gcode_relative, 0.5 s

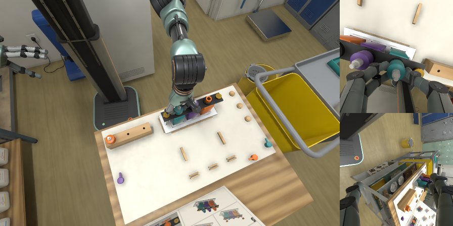R 188 -76 196, -3 76 -65, 1 65 76, 126, tips 0 -75 146, 12 74 147, -12 74 147. L 434 423 156, 0 0 -100, 43 -90 0, 25, tips 0 22 145, 12 -22 147, -12 -18 146. Base. Camera 660 321 692, -37 11 -92, 18 98 5

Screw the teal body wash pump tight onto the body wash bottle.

T1 G91 G1 X0.0 Y0.4 Z0.0
T2 G91 G1 X-1.8 Y0.7 Z-1.2 A-0.2 B-0.1 C-60.4 S9.9
T2 M100 (thumb) 0.0 2.4 1.7
T2 M100 (index) 0.0 -0.1 0.2
T2 M100 (middle) 0.0 -0.3 1.3
